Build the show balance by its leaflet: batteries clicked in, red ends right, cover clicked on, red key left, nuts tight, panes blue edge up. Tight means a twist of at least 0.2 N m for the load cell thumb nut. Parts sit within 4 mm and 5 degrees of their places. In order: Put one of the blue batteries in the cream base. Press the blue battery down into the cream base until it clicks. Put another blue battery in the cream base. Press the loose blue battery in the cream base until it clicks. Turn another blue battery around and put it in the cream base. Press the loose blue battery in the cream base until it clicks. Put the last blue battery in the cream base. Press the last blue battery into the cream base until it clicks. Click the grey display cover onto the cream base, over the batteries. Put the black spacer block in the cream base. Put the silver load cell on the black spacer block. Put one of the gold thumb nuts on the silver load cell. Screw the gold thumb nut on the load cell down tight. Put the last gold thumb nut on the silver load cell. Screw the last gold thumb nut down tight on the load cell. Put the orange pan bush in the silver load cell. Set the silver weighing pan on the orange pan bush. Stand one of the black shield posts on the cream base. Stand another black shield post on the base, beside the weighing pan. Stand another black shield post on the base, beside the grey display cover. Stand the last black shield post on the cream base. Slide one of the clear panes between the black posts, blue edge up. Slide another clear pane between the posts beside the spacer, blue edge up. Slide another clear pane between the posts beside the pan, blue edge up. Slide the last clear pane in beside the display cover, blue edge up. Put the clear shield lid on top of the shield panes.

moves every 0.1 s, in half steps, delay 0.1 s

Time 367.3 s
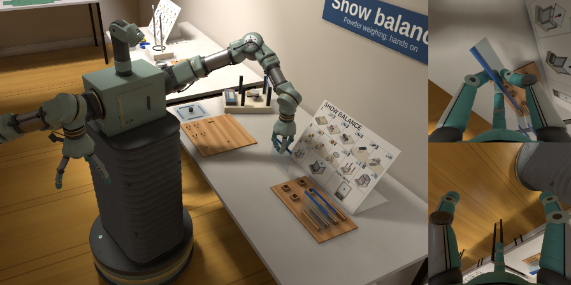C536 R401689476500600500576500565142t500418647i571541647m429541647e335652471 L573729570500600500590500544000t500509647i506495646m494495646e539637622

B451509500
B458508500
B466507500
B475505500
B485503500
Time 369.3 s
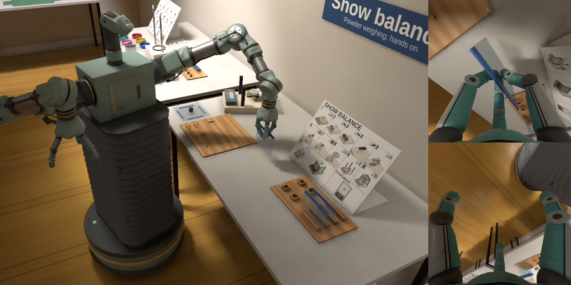C536 R390690496500600500576500565142t500418647i571541647m429541647e323652491 L561728592500600500588500547000t500509647i506495646m494495646e527636645

L473458616500470500500
L468450637502464499500
L465446646502462499500
L468446649502460499500
L471446651503460501500
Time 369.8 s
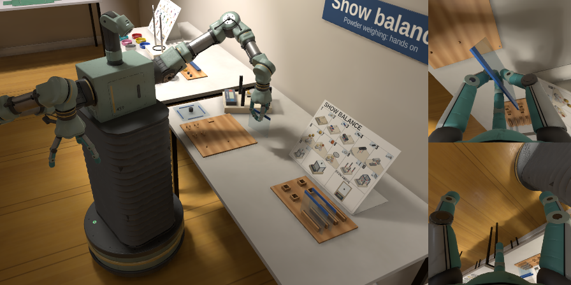C536 R390689496500600500576500565142t500418647i571541647m429541647e323652491 L555718620500600500574500567000t500509647i506495646m494495646e518630673

L475448651503460501500
L481448654504462501500
L485448654504462501500
L490446656504462501500
L497446658502462499500
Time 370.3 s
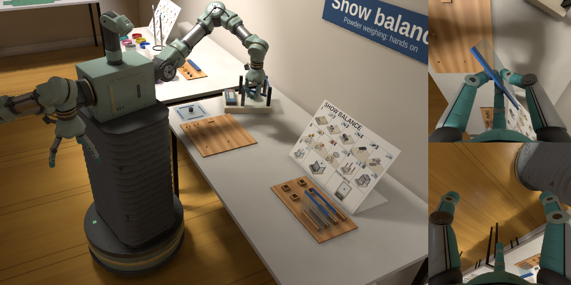C536 R390689496500600500576500565142t500418647i571541647m429541647e323652491 L552708652500600501552499585000t500509647i506495646m494495646e500626694

L505448657502464499500
L510450658502464499500
L516450658504464501500
L520450656504464499500
L524450655504466499500
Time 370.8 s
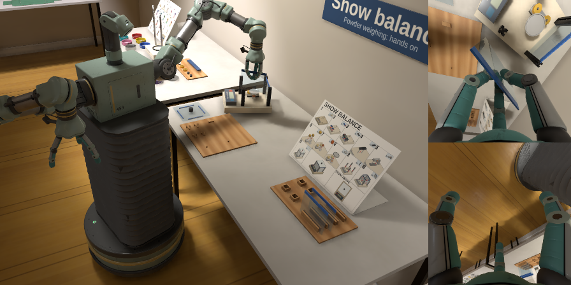C536 R390689496500600500576500565142t500418647i571541647m429541647e324652491 L554698685500600501527499596000t500509647i506495646m494495646e488622702

L524450655502466499500
L525454653502466499500
L522464645502468499500
L521476629504472499500
L514498599504478499500
